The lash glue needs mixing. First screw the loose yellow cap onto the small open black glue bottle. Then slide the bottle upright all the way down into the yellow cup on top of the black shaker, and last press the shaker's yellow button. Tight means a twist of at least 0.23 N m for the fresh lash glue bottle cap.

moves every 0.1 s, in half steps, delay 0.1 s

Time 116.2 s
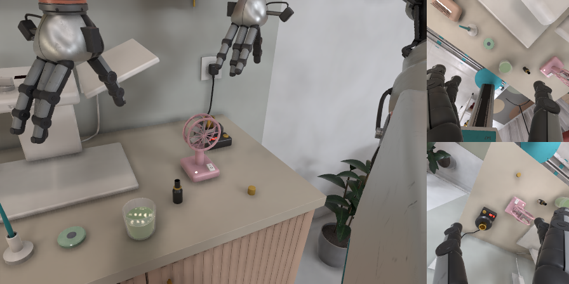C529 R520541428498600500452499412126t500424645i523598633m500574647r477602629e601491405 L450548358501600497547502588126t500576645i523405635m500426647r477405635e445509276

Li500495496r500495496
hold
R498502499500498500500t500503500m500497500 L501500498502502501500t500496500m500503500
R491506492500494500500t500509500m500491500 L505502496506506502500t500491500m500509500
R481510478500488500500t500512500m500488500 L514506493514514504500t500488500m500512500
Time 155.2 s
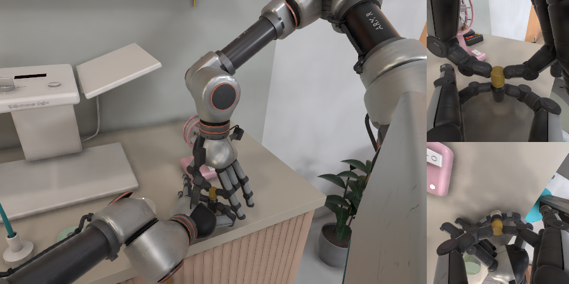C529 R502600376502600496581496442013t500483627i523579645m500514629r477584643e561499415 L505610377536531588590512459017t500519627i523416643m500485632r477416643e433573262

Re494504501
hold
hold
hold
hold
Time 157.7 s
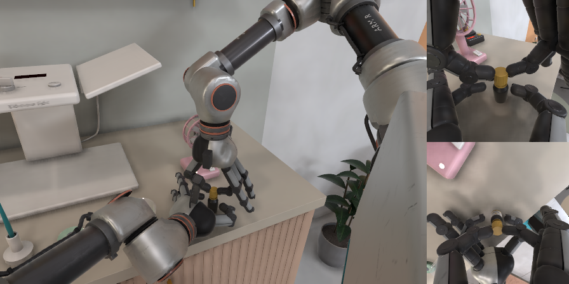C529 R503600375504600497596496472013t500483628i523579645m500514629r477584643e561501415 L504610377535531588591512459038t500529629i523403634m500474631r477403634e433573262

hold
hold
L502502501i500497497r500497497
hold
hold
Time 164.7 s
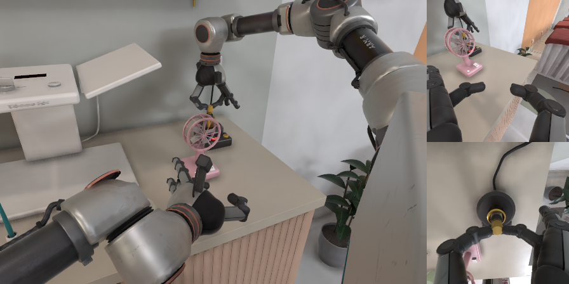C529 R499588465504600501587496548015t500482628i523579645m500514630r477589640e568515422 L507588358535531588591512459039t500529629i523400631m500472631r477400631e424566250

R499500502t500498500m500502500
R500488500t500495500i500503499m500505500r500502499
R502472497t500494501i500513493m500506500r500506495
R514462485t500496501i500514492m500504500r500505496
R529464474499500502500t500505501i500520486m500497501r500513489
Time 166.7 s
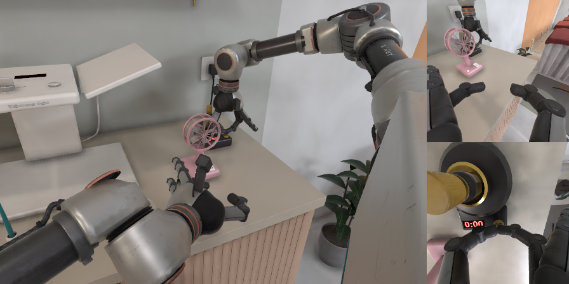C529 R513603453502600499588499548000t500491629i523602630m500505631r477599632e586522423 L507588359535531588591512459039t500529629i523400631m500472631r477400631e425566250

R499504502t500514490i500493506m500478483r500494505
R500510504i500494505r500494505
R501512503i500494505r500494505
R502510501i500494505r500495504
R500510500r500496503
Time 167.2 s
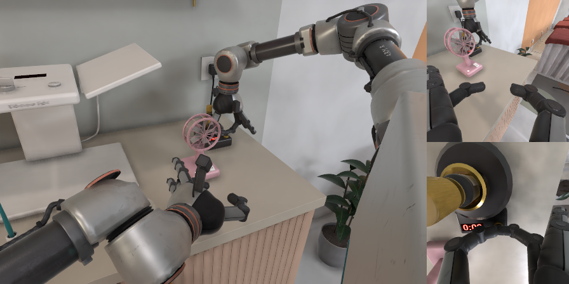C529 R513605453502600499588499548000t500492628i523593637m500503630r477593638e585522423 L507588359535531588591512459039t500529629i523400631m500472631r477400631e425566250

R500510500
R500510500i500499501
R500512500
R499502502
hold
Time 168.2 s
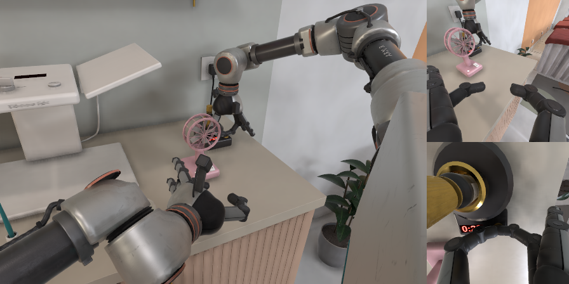C529 R513606453502600499588499548000t500492628i523589640m500503629r477590640e585522423 L507588359535531588591512459039t500529629i523400631m500472631r477400631e424566250

R497480501
R497464501
R497454501r500499500
R497468501
hold
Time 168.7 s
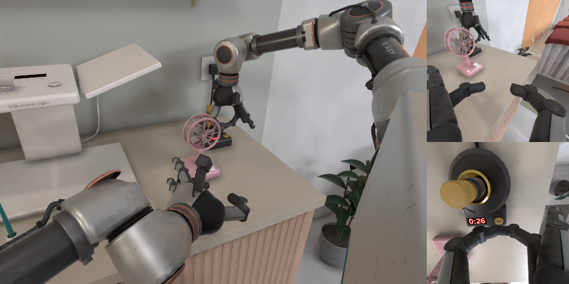C529 R512598454502600499588499548000t500492628i523589640m500503629r477588640e586520423 L507588359536531588591512459039t500529629i523400631m500472631r477400631e424566250

R500500500r500496502
Rr500494503
Rr500493504
Rr500495503
Rr500495502
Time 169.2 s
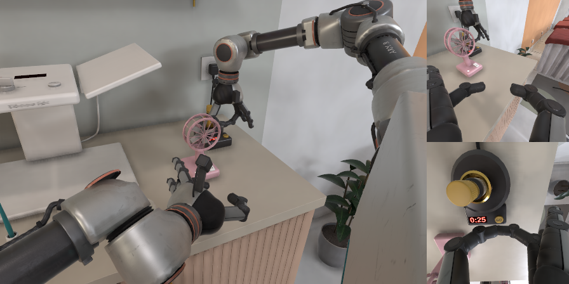C529 R512597453502600499588499548000t500492628i523589640m500503629r477582644e586519423 L507588359535531588591512459039t500529629i523400631m500472631r477400631e424566250

Rr500498501
Rr500499500
Rr500499500
R500498500m500480485
R504484498t500505496i500503498m500489491r500505497
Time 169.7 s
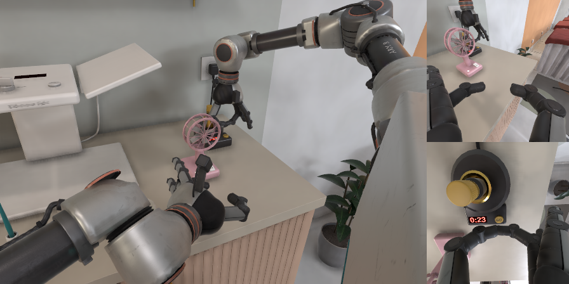C529 R512597453502600499588499548000t500492628i523589640m500503629r477578645e586519423 L507588359535531588591512459039t500529629i523400631m500472631r477400631e425566250

R510464495t500490500i500509493m500509499r500514492
R520436491t500480501m500523501r500522486
R530416486t500482503m500524502r500517489
R543418473t500484502i500505496r500512491
R554428464i500505496e567526489
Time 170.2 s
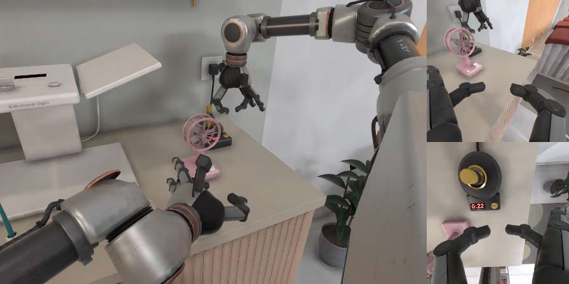C529 R519580450501600499588499548032t500475630i523595636m500525631r477599632e596518420 L507588359536531588591512459039t500529629i523400631m500472631r477400631e424566250

R563442455r500503497e570554491
R567456448i500504497
R565464447t500499500i500504497
R558470451i500504496
R538482467i500503497e508566498 Le502500501
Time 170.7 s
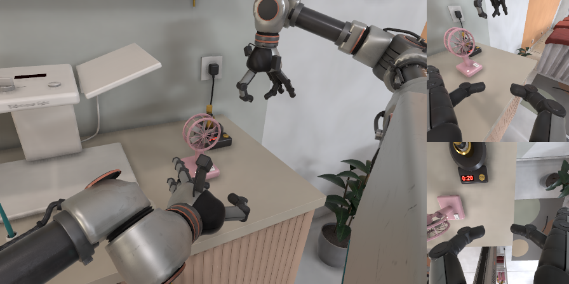C529 R534568438500600500588500548040t500470629i523600632m500528631r477602629e610536418 L507588359536531588591512459039t500529629i523400631m500472631r477400631e424566250

R521492483i500504497e509514497 Le502500501
R515496488i500503498e510492495 Le500500500
R510496492i500504497e507496497
R505498496i500501499e502498501
Re500498500
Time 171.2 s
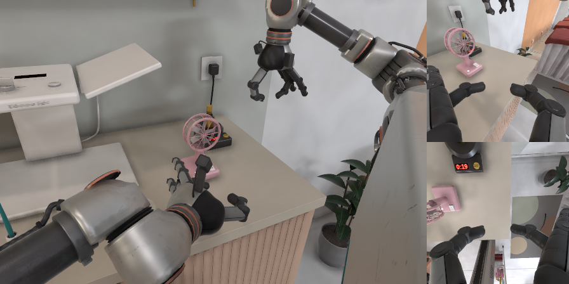C529 R540566433502600499588499548040t500470629i523602630m500528631r477602629e613545418 L507588359535531588591512459039t500529629i523400631m500472631r477400631e424566250

hold
hold
R500500500
hold
hold
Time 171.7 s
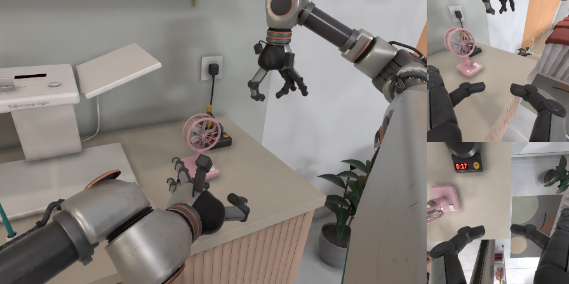C529 R540566434502600499588499548040t500470629i523602629m500528631r477602629e613545418 L507588359535531588591512459039t500529629i523400631m500472631r477400631e425566250

hold
hold
hold
hold
hold
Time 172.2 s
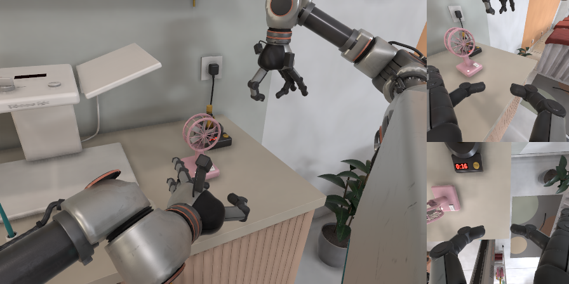C529 R540566434502600499588499548040t500470629i523602629m500528631r477602629e613545418 L507588359535531588591512459039t500529629i523400631m500472631r477400631e425566250

hold
hold
hold
hold
hold
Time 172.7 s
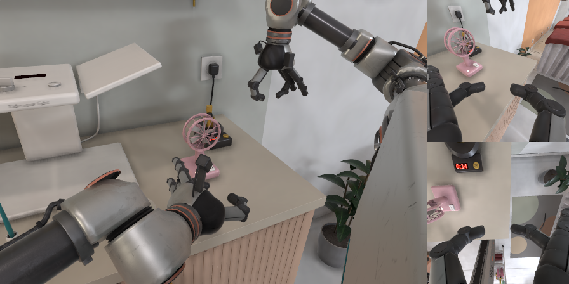C529 R540566434502600499588499548040t500470629i523602629m500528631r477602629e613545418 L507588359535531588591512459039t500529629i523400631m500472631r477400631e425566250

hold
hold
hold
hold
hold
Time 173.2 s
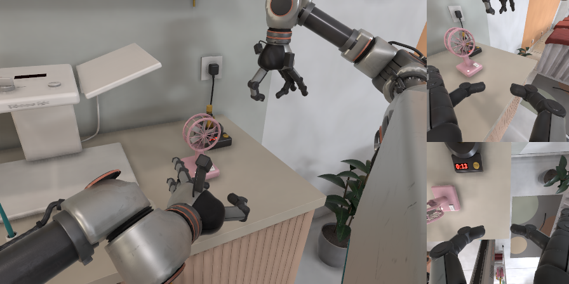C529 R540566434502600499588499548040t500470629i523602629m500528631r477602629e613545418 L507588359535531588591512459039t500529629i523400631m500472631r477400631e425566250

hold
hold
hold
hold
hold
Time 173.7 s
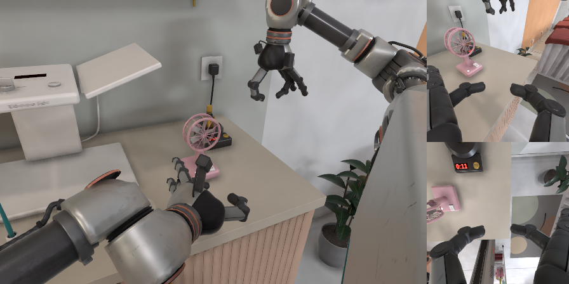C529 R540566434502600499588499548040t500470629i523602629m500528631r477602629e613545418 L507588359535531588591512459039t500529629i523400631m500472631r477400631e425566250

hold
hold
hold
hold
hold
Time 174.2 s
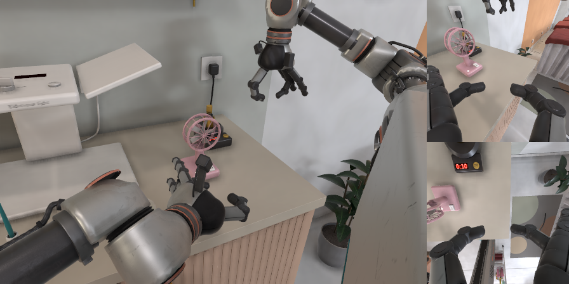C529 R540566434502600499588499548040t500470629i523602629m500528631r477602629e613545418 L507588359535531588591512459039t500529629i523400631m500472631r477400631e425566250

done
